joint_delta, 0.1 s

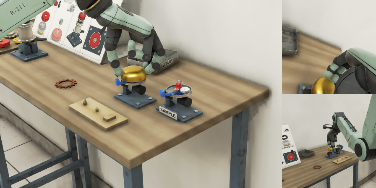R joints 36 14 102 -3 -79 4, 558 -337 84, 0 0 -100, 76 -65 0, 49, tips 19 22 149, 30 90 150, 8 90 149, -13 49 72. Torso joints 668. Camera -194 -957 484, 70 56 -43, 61 -79 -5

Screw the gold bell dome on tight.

R454504492372473695485t501505499i499496500m500497499r500501499
